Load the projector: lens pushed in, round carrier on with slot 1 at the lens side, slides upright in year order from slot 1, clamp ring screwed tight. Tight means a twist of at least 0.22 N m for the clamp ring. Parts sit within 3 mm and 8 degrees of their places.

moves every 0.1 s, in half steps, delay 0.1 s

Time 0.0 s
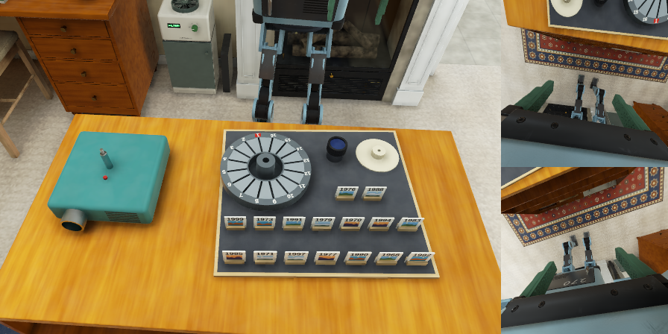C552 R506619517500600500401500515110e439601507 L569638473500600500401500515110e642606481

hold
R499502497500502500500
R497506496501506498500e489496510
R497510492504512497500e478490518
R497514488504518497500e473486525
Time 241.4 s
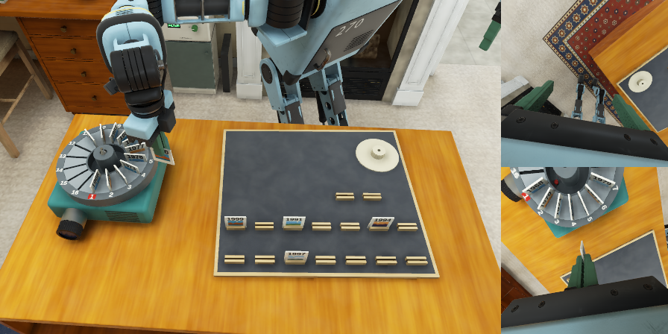C552 R452657382500600501532499595002e441616455 L654638451500600500417500445110e703607506

R414498536502506501500e498474541
R412494535502508501500
R413494534499508502500
R415496534499508502500
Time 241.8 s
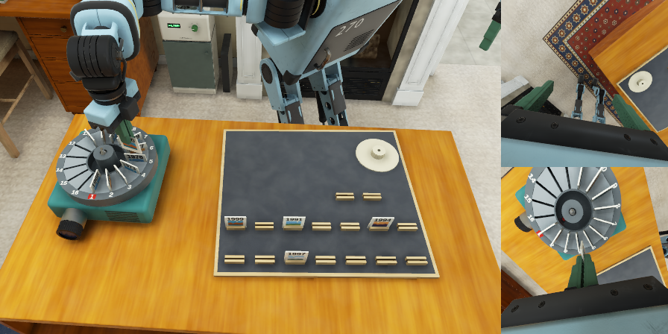C552 R433656389500600501537499593002e440612464 L654638451500600500417500445110e703607506

R410498535500508500500
R408500535500506500500e499502511
R410502535499506502500
R419504534499508502500
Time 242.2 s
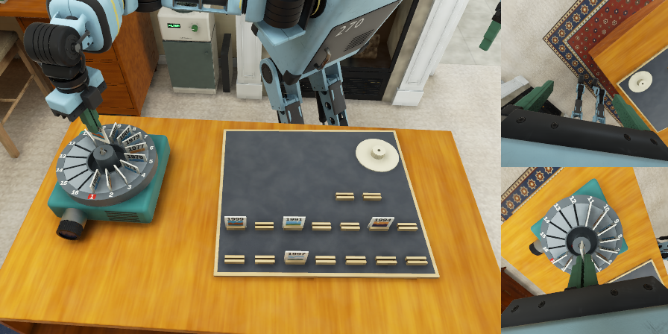C552 R414656396500600501541499591002e440612468 L654638451500600500417500445110e703607506

R433516528
R448532521502504501500
R464546514
R479550507e497524501
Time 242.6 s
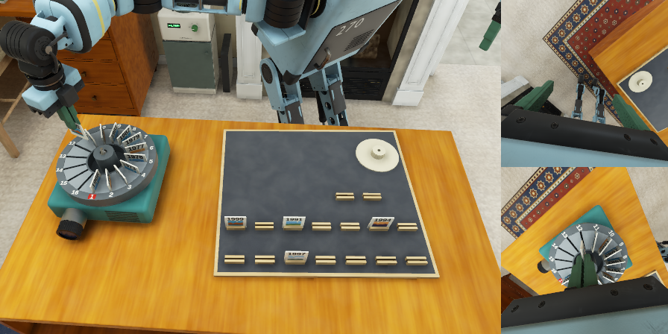C552 R400661402500600501545499589002e440612468 L654638451500600500417500445110e703607506

R490542502
R498530499
hold
hold
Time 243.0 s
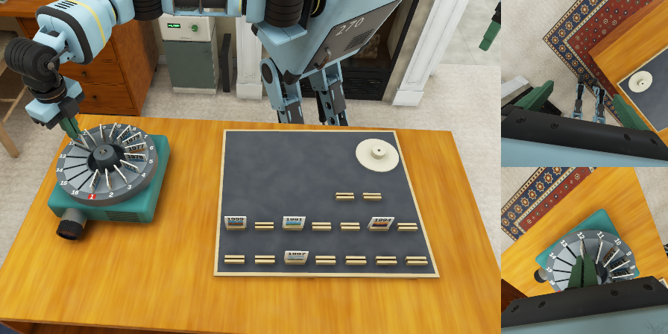C552 R399669402500600501545499589002e439616467 L654638451500600500417500445110e703606506

R500500500
R500500500500502500500
hold
hold
R502504501
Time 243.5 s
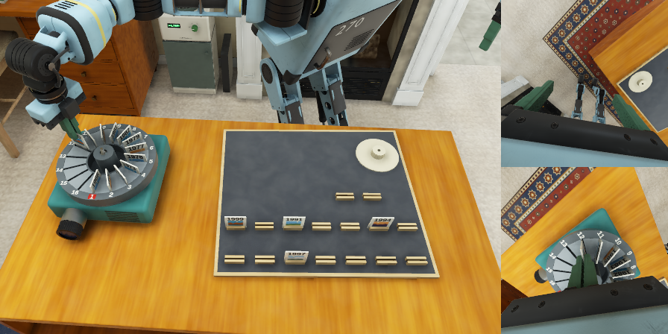C552 R399669402500600501546499589002e439616467 L654638451500600500417500445110e703606506

R502506501
R502506501
R500506500
hold
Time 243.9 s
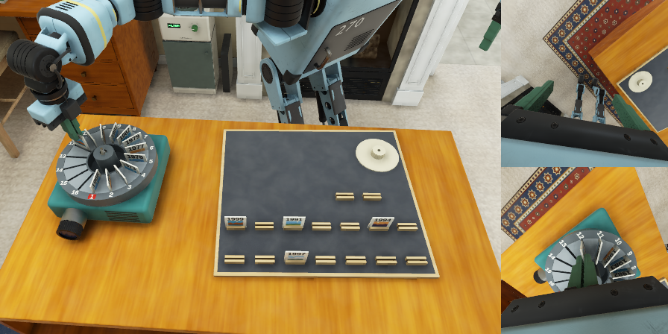C552 R399670403500600501546499589002e439617468 L654638451500600500417500445110e703606506

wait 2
R500500500
R500502500
R500504500
R500506500
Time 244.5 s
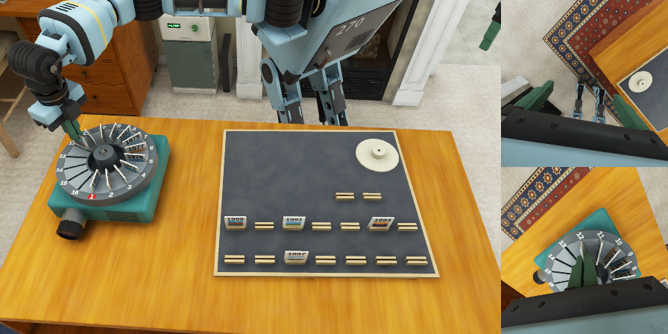C552 R399671403500600501546499589002e439617468 L654638451500600500417500445110e703606506

R498506499
R498508499
R500508500
R502510501
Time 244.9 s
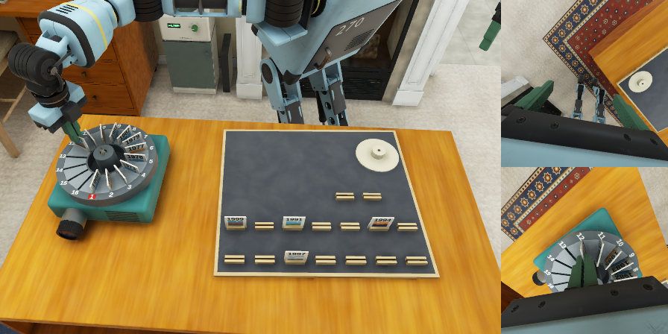C552 R399672402500600501546499589002e439617467 L654638451500600500417500445110e703606506

R500510500
R500512500
R500512500
R500512500
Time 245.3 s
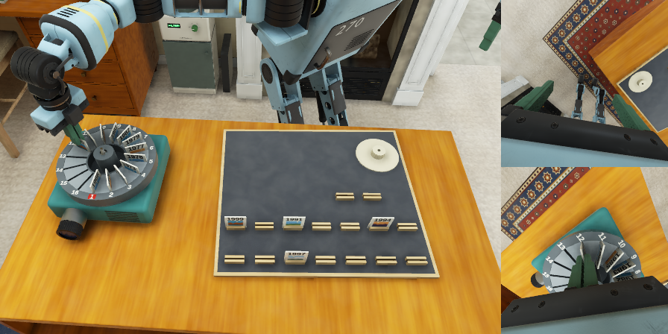C552 R399675402500600501546499589002e439618468 L654638451500600500417500445110e703606506

R500510500
R502510501
R502508501
hold
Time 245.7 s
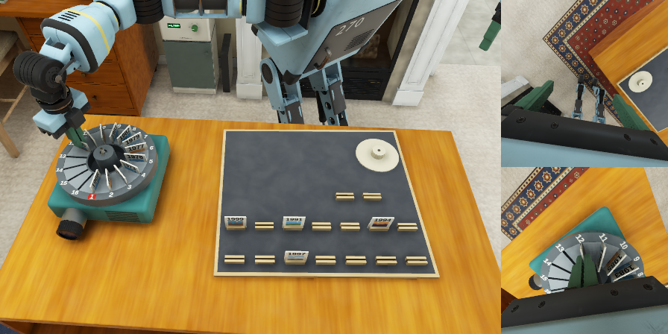C552 R399677402500600501546499589002e439619468 L654638451500600500417500445110e703606506

R500502500
hold
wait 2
R500500500500500500515
R500500500500500500508
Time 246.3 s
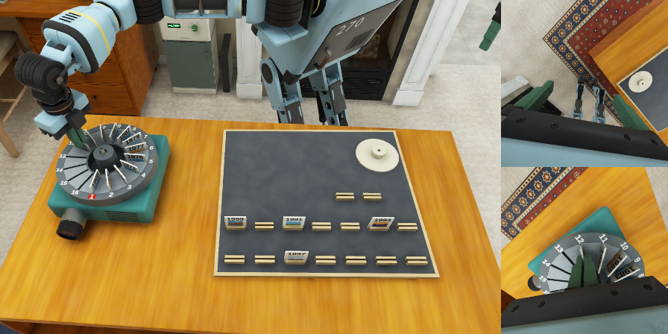C552 R399677403500600501546499589002e439619468 L654638451500600500417500445110e703606506

hold
hold
hold
hold
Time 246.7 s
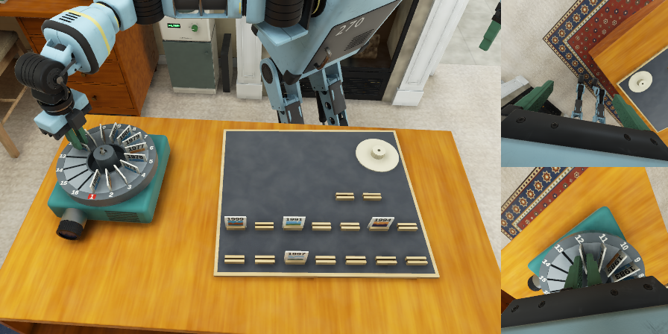C552 R399677403500600501546499589010e439619468 L654638451500600500417500445110e703606506

hold
R500490500
R501478503e501498503
R502462501
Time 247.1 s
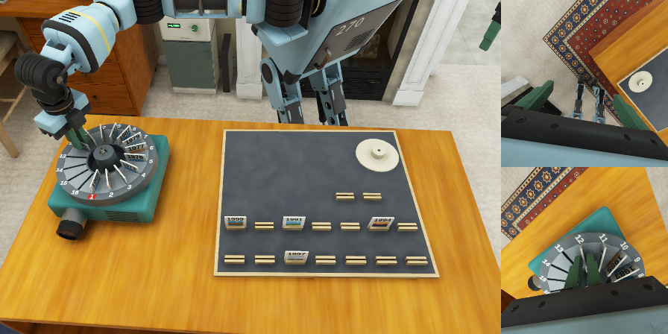C552 R399677402500600501546499589010e439619468 L654638451500600500417500445110e703606506

R505448498
R520446492500496500500
R537456487500494500505
R560474482500494500500e498494513
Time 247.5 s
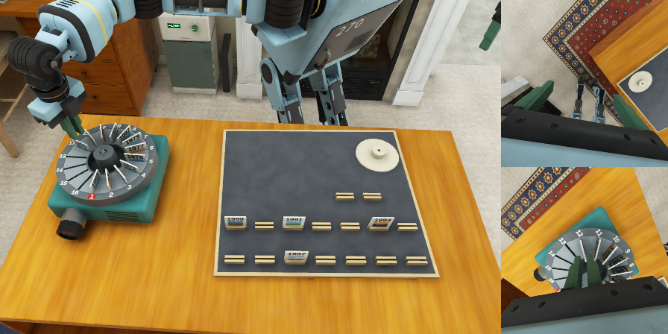C552 R401667402500600501545499589010e440615468 L654638451500600500417500445110e703607506

R577490479500494500500
R584500474500492500500
R585504470501490498500
R587502466499490497500e502506487
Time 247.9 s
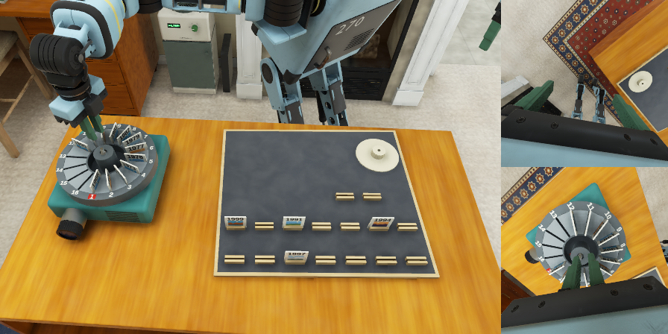C552 R416663398499600501540500592015e439614471 L654638451500600500417500445110e703606507

R590502465498490499500
R592504466500490500500
R593504467501490498504e499502471
R593506467501490498500
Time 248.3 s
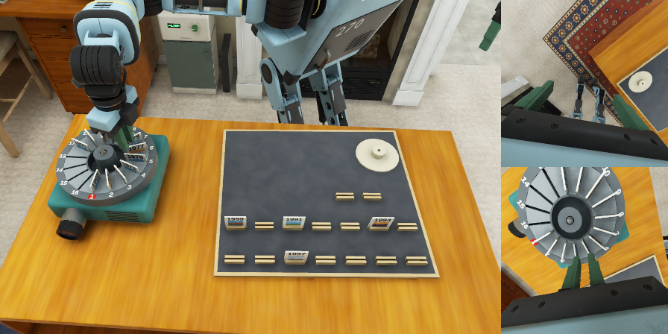C552 R435664391499600500533500594015e440614467 L654638451500600500417500445110e703607506

R593508467500492500500
R592510471500492500500e505508458
R589508472499490497500
R587510471499490497500
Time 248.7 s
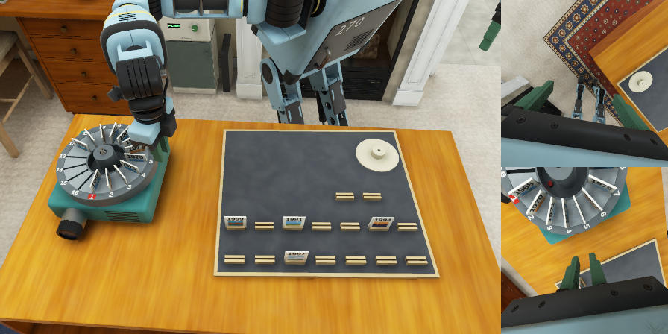C552 R455666384499600501527500596019e440615459 L654638451500600500417500445110e703607506

R587512471500490500500
R588512469500490500503
R586510468500492500500
R586510468500492500496
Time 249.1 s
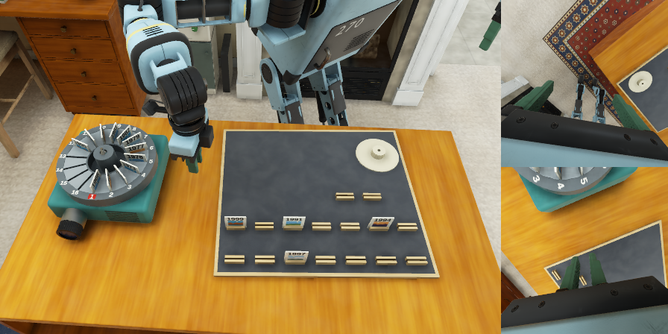C552 R475668378499600501519500598021e443616447 L654638451500600500417500445110e703607506

R585512470500490500500
R585514470499490497500
R585516470499490497500
R587514471500490500500
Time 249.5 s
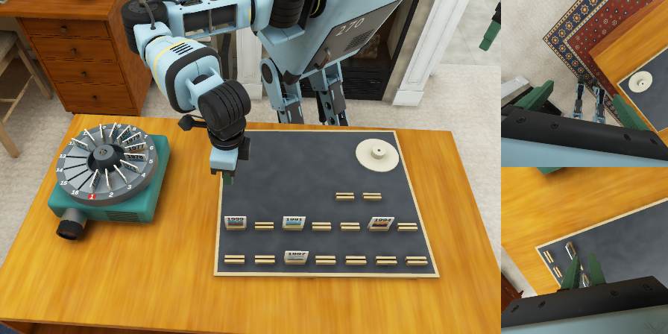C552 R493670371500600500513500599017e448618433 L654638451500600500417500445110e703607506

R585512470500492500500
R586512468500492500500
R585516470500490500500
R578526476498492499500
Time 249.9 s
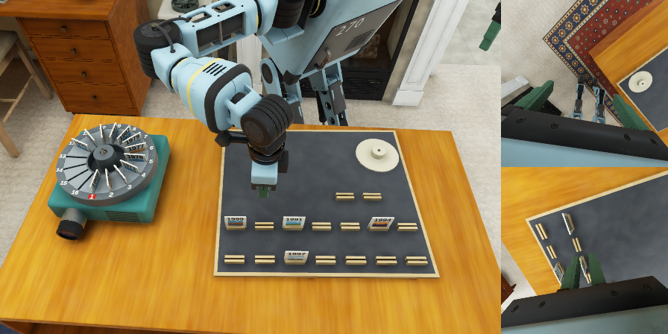C552 R512673365500600501506499600017e457622418 L654638451500600500417500445110e703607506

R566534478498494499500e540512457
R545544486500494500500
R525546490
R508544497
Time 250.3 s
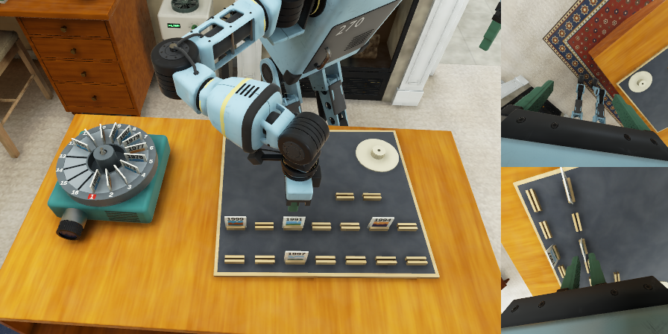C552 R526680360500600500501500600017e466625408 L654638451500600500417500445110e703606506

R501528498
R499516502
hold
R500500500
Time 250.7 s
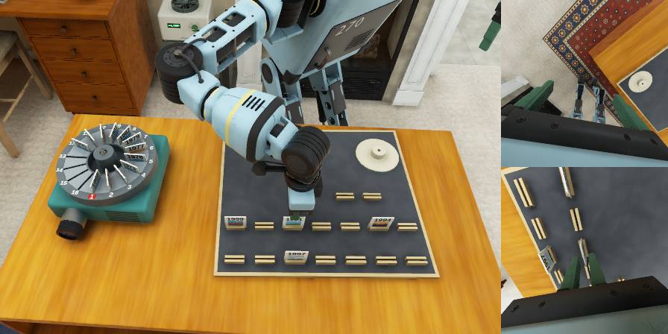C552 R527687360500600501500499600017e467627407 L654638451500600500417500445110e703606506

hold
R498500499500500500503
R502508496498500499500
R503518495498500499496
R502526496
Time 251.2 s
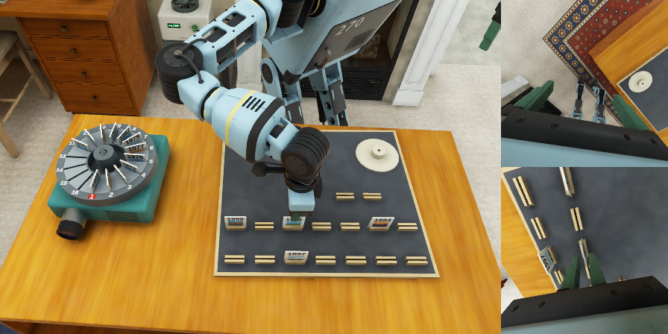C552 R527688359500600500500500600017e467627408 L654638451500600500417500445110e703606506

R502526496500500500491
R501520498
R501514498
R500508500
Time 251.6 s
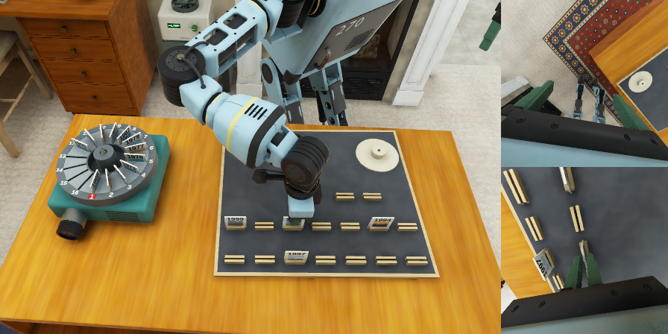C552 R528693359500600500500500600011e468628407 L654638451500600500417500445110e703606506

hold
R500500500
R500500500500500500489
hold
hold
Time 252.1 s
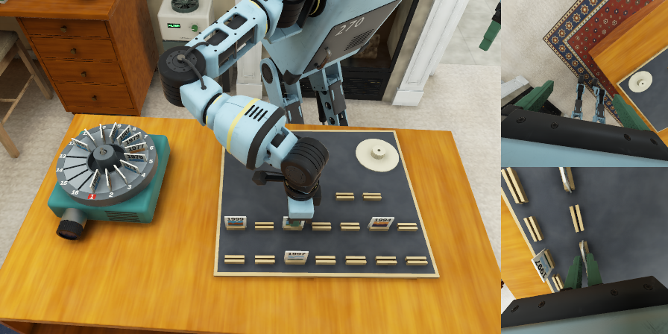C552 R528694359500600500500500600008e468629407 L654638451500600500417500445110e703606506

hold
hold
hold
R501490498
R501476498
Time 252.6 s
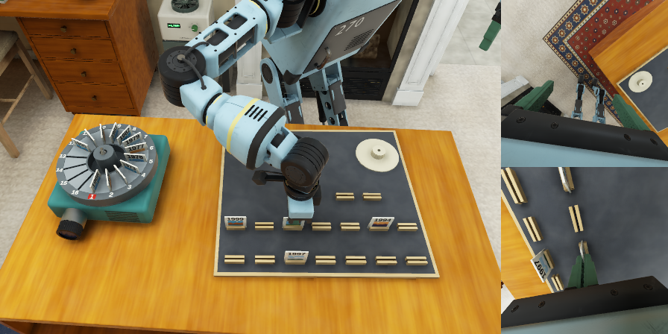C552 R528694359500600500500500600002e468629407 L654638451500600500417500445110e703606506

R501454498
R501436498
R497424501
R488420503
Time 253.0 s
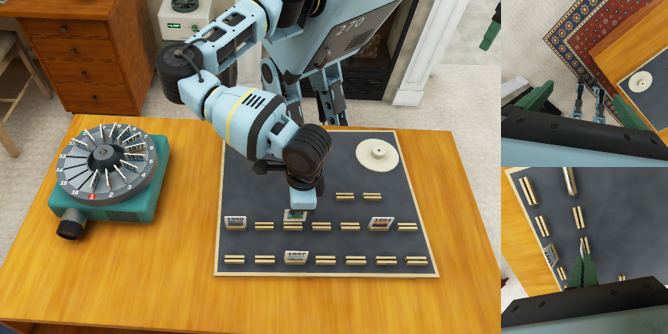C552 R528683359500600500500500600002e468627407 L654638451500600500417500445110e703606506

R472430507500502500500
R455446511
R436466518
R424478524
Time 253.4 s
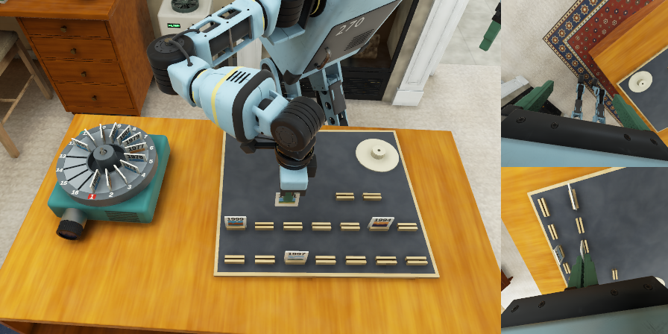C552 R520669360500600499501501600002e464624411 L654638451500600500417500445110e703606506

R415484528502502501500
R411484528
R410482526e456492563
R408480525
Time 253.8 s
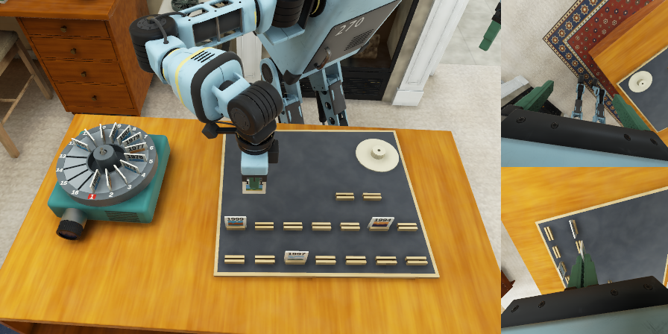C552 R502665366500600500502500600002e454620423 L654638451500600500417500445110e703606506

R408484525500502500500
R406488526
R410490526
R414488527502502501500e480498555
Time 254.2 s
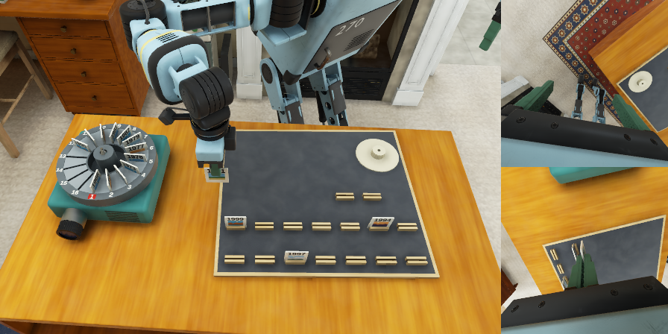C552 R482662371500600500503500600002e446618437 L654638451500600500417500445110e703606506

R414486527
R413484525500502500500
R408484525
R406488526e491500542
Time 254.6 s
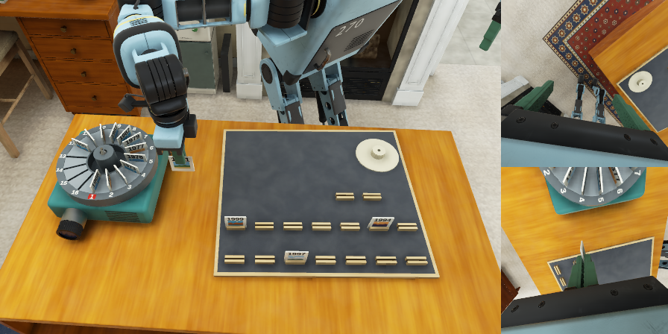C552 R463659377501600500504500600002e442617449 L654638451500600500417500445110e703607506

R407490528502502501500
R411492528e494480539
R409494527499502502500
R408496525499502502500
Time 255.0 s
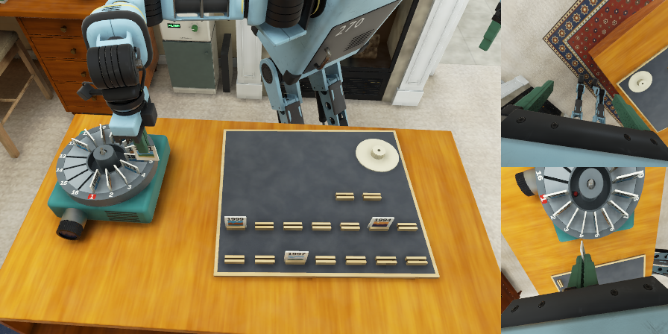C552 R443657383501600501505499600002e440615458 L654638451500600500417500445110e703607506

R408498525
R407496522500502500500
R406496524
R408494525e501500498
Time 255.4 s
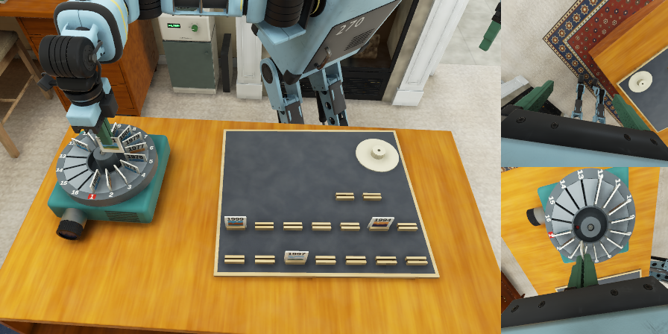C552 R423656388501600500506500600002e440613462 L654638451500600500417500445110e703606507

R410496526501502503500
R415504524
R428516521
R442530519
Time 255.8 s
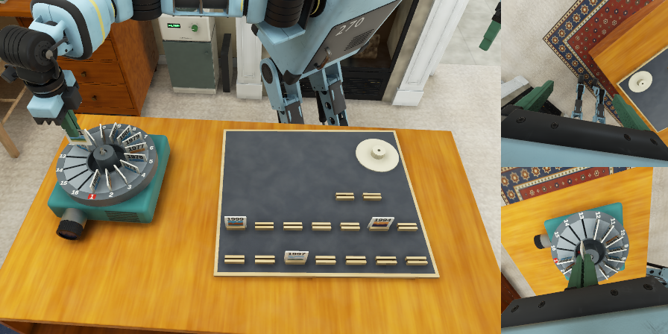C552 R404656393500600501507499600002e440612460 L654638451500600500417500445110e703606506

R463544513
R480550506e498524499
R493542501
R500528500
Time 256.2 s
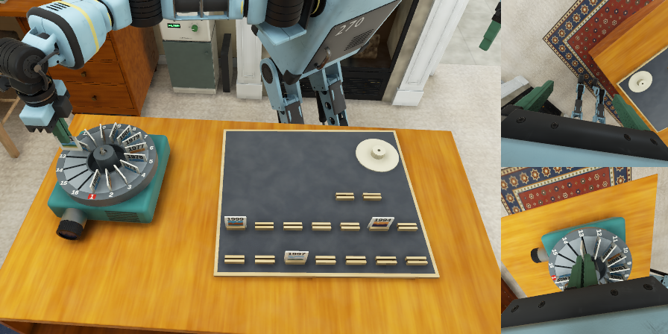C552 R397666395500600501507499600002e440616459 L654638451500600500417500445110e703606506

R502514501
hold
hold
hold
R500506500
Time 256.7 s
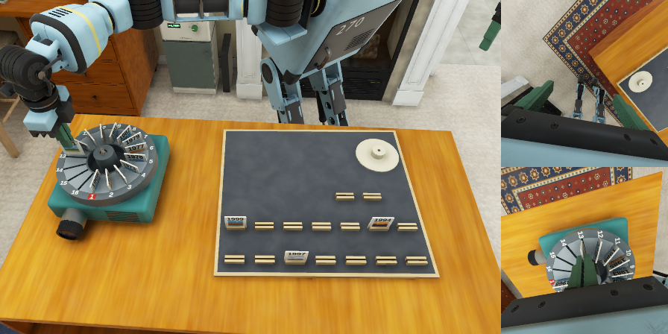C552 R397668395500600501507499600002e440617459 L654638451500600500417500445110e703606506

R499510502
R500508500
R500506500
R501504498
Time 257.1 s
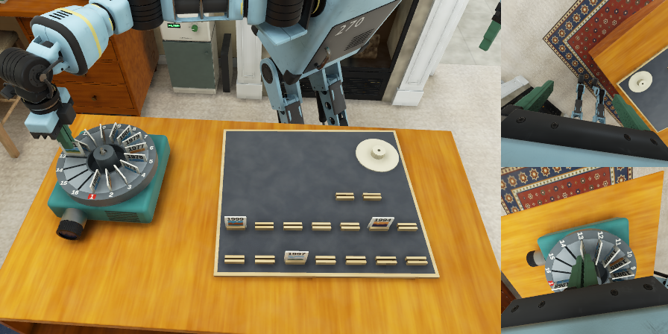C552 R397670396500600501507499600002e440618459 L654638451500600500417500445110e703606506

R501504498
hold
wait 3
R499500502
R499502502
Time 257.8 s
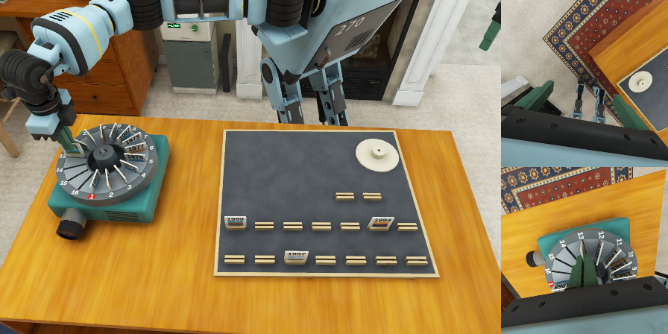C552 R397671395500600501507499600002e440618459 L654638451500600500417500445110e703606506

R499504502
R499506502
R499508502
R500508500
